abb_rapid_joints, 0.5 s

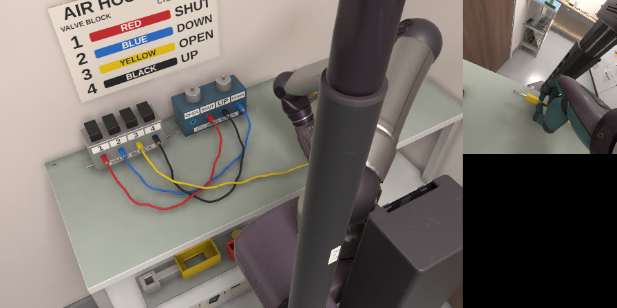R joints 59 77 50 95 111 -89 32, 360 -229 18, -2 -23 -97, -100 7 0, 0, tips 18 35 106, 19 55 108, 6 45 63, -10 41 57, -21 41 52. Torso joints 826. Base. Camera -266 365 964, 60 -30 -74, -47 -88 -3
MoveAbsJ [58.9,76.9,50.1,94.8,111.1,-88.5,31.7], vmax, fine, tool0;
g_MoveTo 0.0;
Set_thumb [17.6,35.0,106.1];
Set_index [19.1,54.7,108.0];
Set_middle [6.3,44.5,63.4];
Set_ring [-9.7,40.6,57.1];
Set_little [-21.4,40.7,51.9];
Set_torso [826.2];
Set_base [0.0,0.0,0.0];

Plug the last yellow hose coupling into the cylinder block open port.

MoveAbsJ [48.9,74.4,53.0,100.0,105.9,-89.8,26.1], vmax, fine, tool0;
Set_thumb [17.7,39.5,104.4];
Set_index [19.2,50.6,106.1];
Set_middle [6.3,44.7,63.3];
Set_ring [-9.7,42.6,56.1];
Set_little [-20.9,40.5,52.0];
